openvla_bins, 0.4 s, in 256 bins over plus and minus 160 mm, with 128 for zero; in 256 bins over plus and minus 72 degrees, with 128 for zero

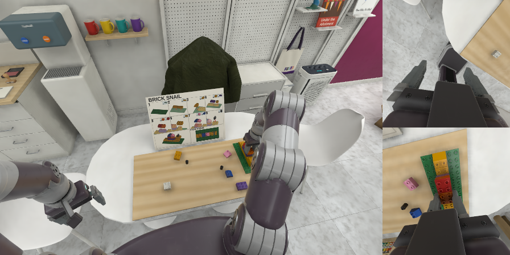R 306 117 894, 0 67 75, 98 -14 13, 31. L -337 261 545, 0 66 75, 83 -42 38, 94. Base. Camera 818, 0 -67 -74

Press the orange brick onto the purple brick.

129 123 123 128 128 128 129 129 127 129 128 128 128 255 128 128 128
